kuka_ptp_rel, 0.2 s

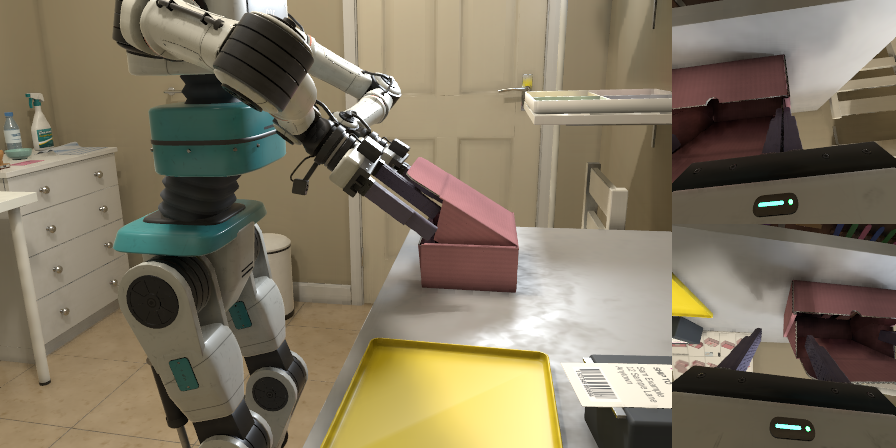R joints 76 41 -116 138 4 -88 114, 436 -130 122, 79 7 -61, 0 99 10, 82. L joints 58 35 -104 127 -8 -93 102, 460 103 98, 85 -2 -53, 0 100 -2, 2. Torso joints 390. Base. Camera 508 -1043 361, -23 94 -26, 97 23 -4

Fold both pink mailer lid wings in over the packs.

R: PTP_REL {A1 7.75, A2 15.49, A3 0.00, A4 0.41, A5 10.49, A6 22.81, A7 -8.36}
L: PTP_REL {A1 -0.09, A2 -0.03, A3 -0.07, A4 -0.17, A5 -0.12, A6 0.11, A7 0.07}
L: GRIP(0.0)
SET_torso({t1 1.1})
